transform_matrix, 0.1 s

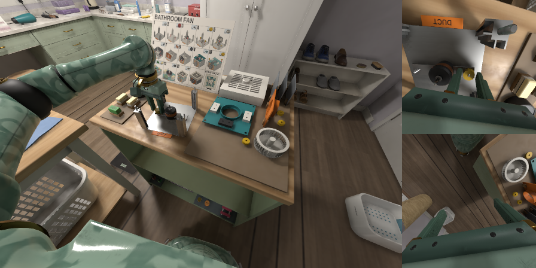R 418 -359 1114, 0 0 -100, 50 87 0, 110. L 561 300 897, 0 0 -100, 17 99 0, 32. Base. Head 14 51. Camera 186 19 1261, 61 16 -78, 25 -97 0
right matrix: -0.867 0.499 0.001 0.418 0.499 0.867 -0.002 -0.359 -0.002 -0.002 -1.000 1.114; gripper: 0.110
left matrix: -0.985 0.171 -0.002 0.561 0.171 0.985 0.002 0.300 0.002 0.002 -1.000 0.897; gripper: 0.032
base: 0.000 0.000 0.000
head: 0.249 0.887

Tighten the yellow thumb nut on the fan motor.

left matrix: -0.963 -0.270 -0.003 0.560 -0.270 0.963 0.000 0.300 0.003 0.001 -1.000 0.897
